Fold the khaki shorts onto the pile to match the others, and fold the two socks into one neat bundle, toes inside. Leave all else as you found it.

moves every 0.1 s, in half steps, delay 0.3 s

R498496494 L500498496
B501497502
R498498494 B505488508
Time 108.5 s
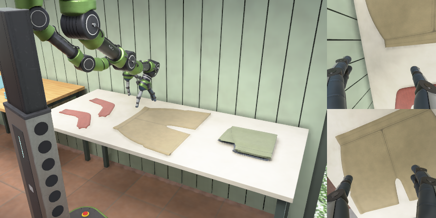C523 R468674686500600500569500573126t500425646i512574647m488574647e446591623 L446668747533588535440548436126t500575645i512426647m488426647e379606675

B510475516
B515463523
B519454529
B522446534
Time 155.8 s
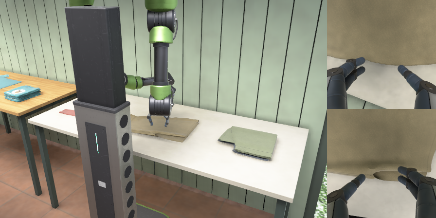C523 R488696650506599509598496480072t500455646i512544647m488544647e495627557 L496698704514599507404512526072t500545645i512456647m488456647e432623653

R480506505496512504500
R494500500 L500498496498502502500
hold
L498498498
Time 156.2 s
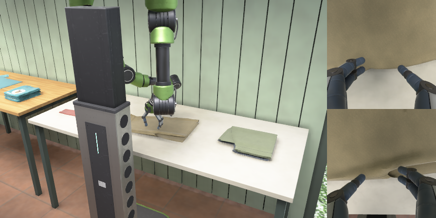C523 R479700653501600500592499460072t500455646i512544647m488544647e498628561 L500700701501600501408501540072t500545645i512456647m488456647e442617657

hold
hold
R500500500
R500500500 L498500500
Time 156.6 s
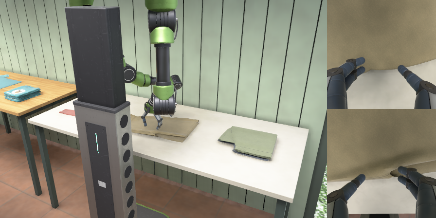C523 R479700653500600500591500459072t500455646i512544647m488544647e498628561 L500700701500600500409500541072t500545645i512456647m488456647e443617657

hold
hold
L498498500
hold
hold
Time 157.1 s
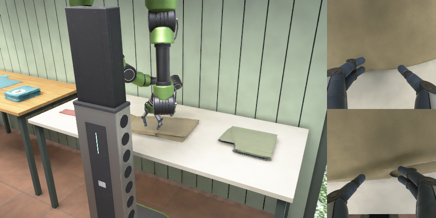C523 R479700653500600500591500459072t500455646i512544647m488544647e498628561 L500700701500600500409500541072t500545645i512456647m488456647e443617657

R498502500 L498502498
R498506500 L498506496
R500510502 L498510496
R500512502 L498512496
R500514502 L498512498
R500514500 L498512498
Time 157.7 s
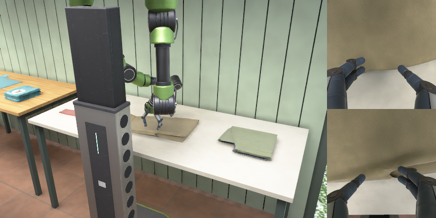C523 R479701653500600500591500459072t500455646i512544647m488544647e498628562 L500701701500600500409500541072t500545645i512456647m488456647e443617657

R500512500 L498512498
R500512500 L500512498
R498512500 L500512498
R498514500 L498512498
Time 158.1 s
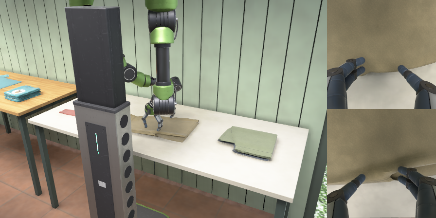C523 R479703654500600500591500459072t500455646i512544647m488544647e498628563 L500704701500600500409500541072t500545645i512456647m488456647e444616657

R498514498 L498512498
R500514498 L498512498
R500514498 L498512498
R498514500 L498514498
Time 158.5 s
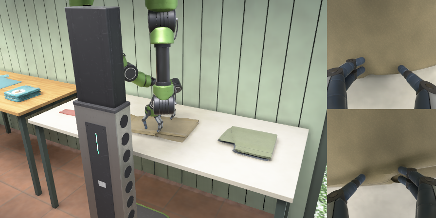C523 R479706654500600500591500459072t500455646i512544647m488544647e498628563 L500706701500600500409500541072t500545645i512456647m488456647e445615658

R498514498 L500514500
R498512500 L500514500
R498512500 L498512500
R498512500 L498512500
